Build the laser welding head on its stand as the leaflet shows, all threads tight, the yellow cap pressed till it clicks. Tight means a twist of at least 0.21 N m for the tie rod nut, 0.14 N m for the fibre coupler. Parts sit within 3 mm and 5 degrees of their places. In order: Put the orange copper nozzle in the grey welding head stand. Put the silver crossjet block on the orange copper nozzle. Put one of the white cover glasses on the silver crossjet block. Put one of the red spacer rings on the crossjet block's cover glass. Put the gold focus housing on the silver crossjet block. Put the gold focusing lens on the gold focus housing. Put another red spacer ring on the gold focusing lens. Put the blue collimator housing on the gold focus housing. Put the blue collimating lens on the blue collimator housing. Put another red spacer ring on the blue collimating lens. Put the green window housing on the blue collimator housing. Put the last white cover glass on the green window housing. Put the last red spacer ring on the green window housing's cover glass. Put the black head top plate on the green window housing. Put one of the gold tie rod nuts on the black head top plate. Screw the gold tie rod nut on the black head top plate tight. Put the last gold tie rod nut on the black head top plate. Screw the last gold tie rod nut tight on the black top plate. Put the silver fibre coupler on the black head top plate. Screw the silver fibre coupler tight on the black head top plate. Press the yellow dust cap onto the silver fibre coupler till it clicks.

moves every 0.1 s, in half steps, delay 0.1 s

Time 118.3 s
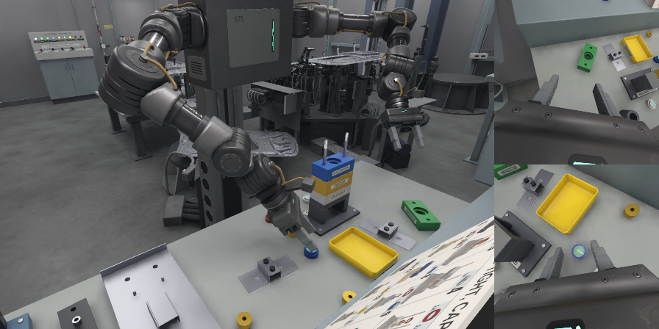C527 R538621388561579493489500401052e449526396 L625595461509571430401500487066e647514562

R508530498
R506526501
R503518504
R502508502
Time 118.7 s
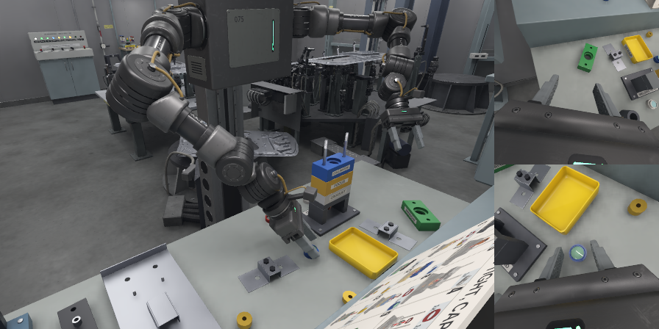C527 R539627388561579494489500401052e451530397 L625596461509571430401500487066e646514562

hold
hold
R500500502500500500467
hold
hold
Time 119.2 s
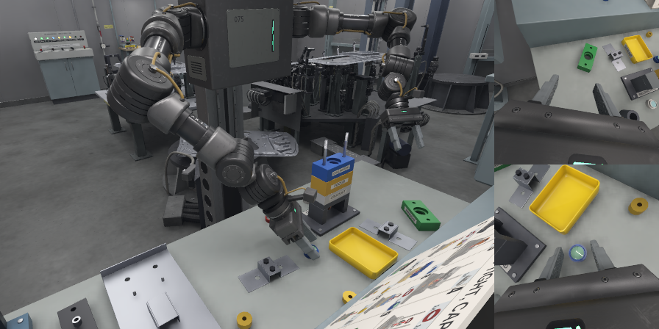C527 R539627388561579493489500401049e451530397 L625596461509571430401500487066e646514561

R502502502
hold
L502504502
hold
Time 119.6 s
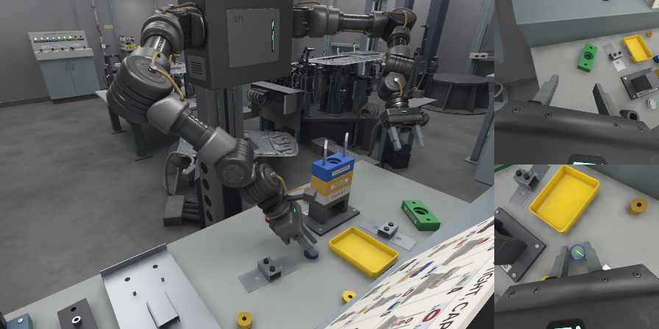C527 R539627388562579493489500401028e452531397 L625596461509571430401500487066e646514561

hold
hold
hold
R500502502
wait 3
R502488502
R505472503
R512456508500496500500e486466493
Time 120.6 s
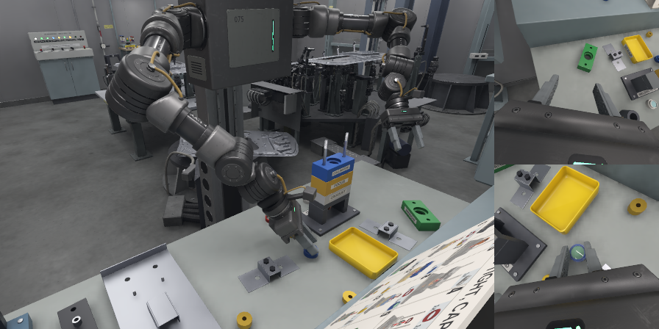C527 R539626388561579493489500401028e451530397 L625596461509571430401500487066e646514561

R515454515500492502500
R517462515500492502500
R515474511500494500500
R509488506500496500500
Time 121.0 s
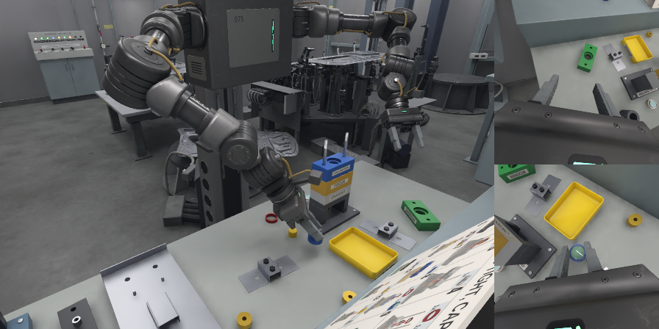C527 R542617390561579496494500400028e452523395 L625596461509571430401500487066e646514561

hold
R502500502
hold
hold
hold
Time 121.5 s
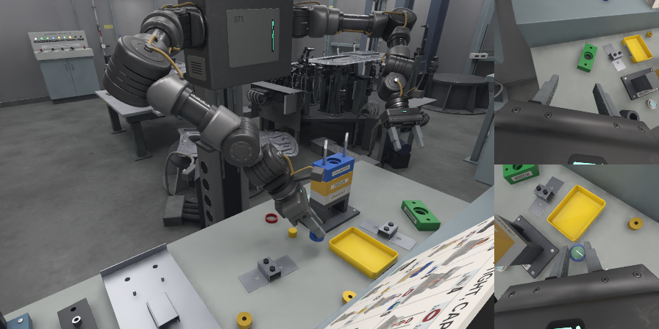C527 R542616390561579497495500400028e452522395 L625596461509571430401500487066e646514561

R517482503500494500500
R533460503500488500500
R552434505500482500500
R561418510500478500500
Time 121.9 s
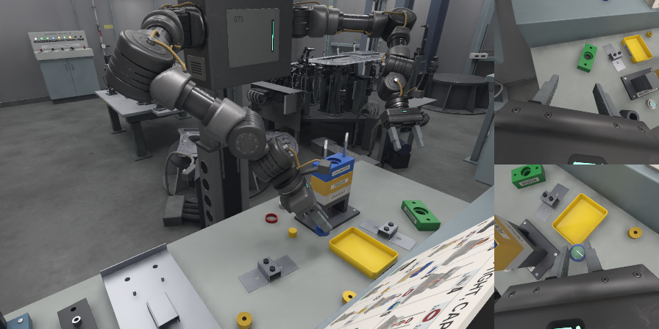C527 R546610390562579500501500400028e454519395 L625596461509571430401500487066e646514561

R565406519500474500500
R559404529500472500500
R551400540500470500500
R543402550500470500500e513430505
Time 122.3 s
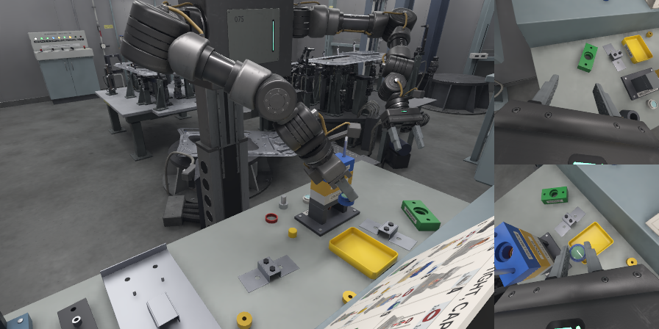C527 R559591395561579512519500402028e463508395 L625596461509571430401500487066e646514561

R538402564500470500500e512430508
R530408573500472502500
R515418581500472502500
R499432582500472500500
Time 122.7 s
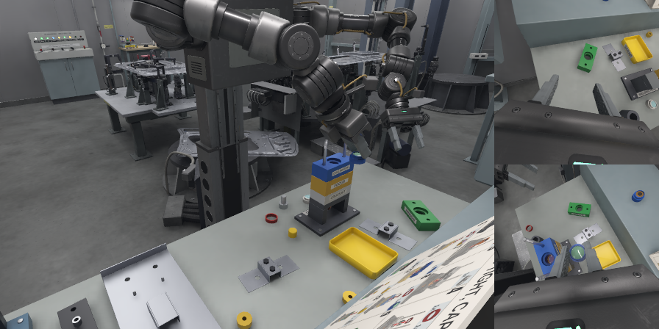C527 R565570408557579524540500408028e469493397 L625596461509571430401500487066e647514561

R481458574502474500500
R469484566502478500500
R468512552500484500500
R476534540500488500500
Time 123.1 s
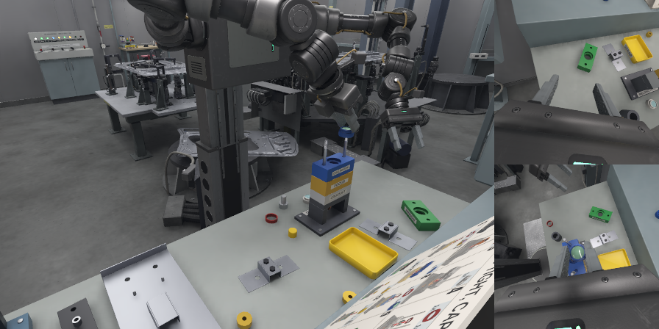C527 R561563423552578534555500416028e468486399 L625596461509571430401500487066e646514561

R488560523
R496578511
R501572504
R500556502500500500500e489532494
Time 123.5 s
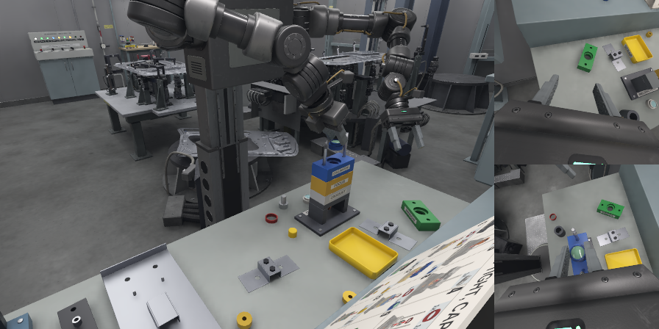C527 R558575427550578536558500419028e468493397 L625596461509571430401500487066e646514561

R500532500e487516497
R502512502e481508496
Re476506495
hold
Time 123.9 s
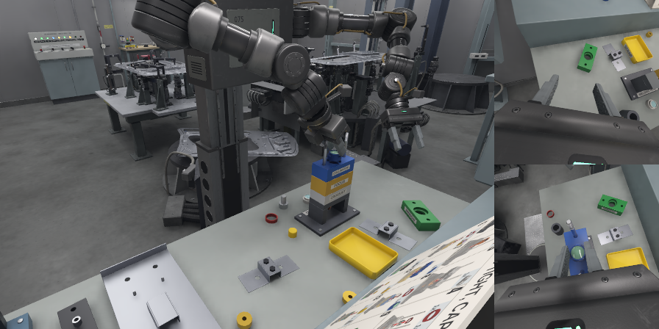C527 R558581427550578536558500419028e470497397 L625596461509571430401500487066e646514561

hold
hold
hold
R502506502
R502512502
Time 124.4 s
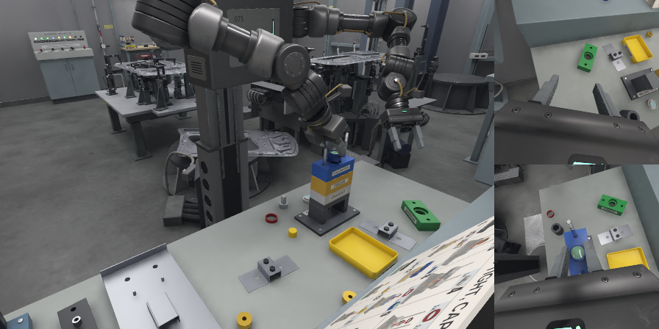C527 R558581427550578536558500419028e470497397 L625596461509571430401500487066e646514561

R502516502
R502516502
R502514502
R502512500
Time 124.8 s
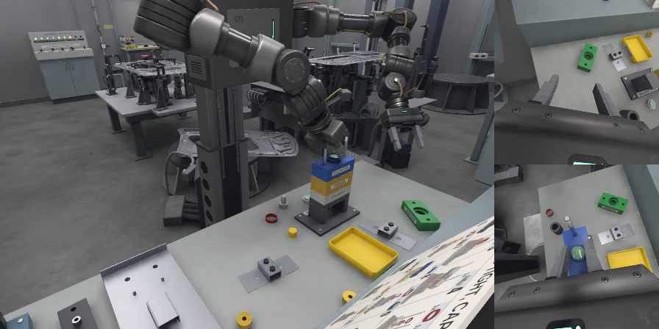C527 R558584427550578536558500419028e470499397 L625596461509571430401500487066e646514561

hold
hold
R502506502500500502515
R502506502500500502509
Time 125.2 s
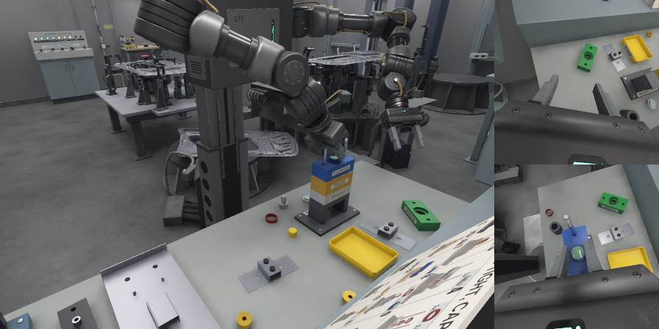C527 R558584427551578536558500419028e470500397 L625596461509571430401500487066e646514561

hold
hold
hold
hold
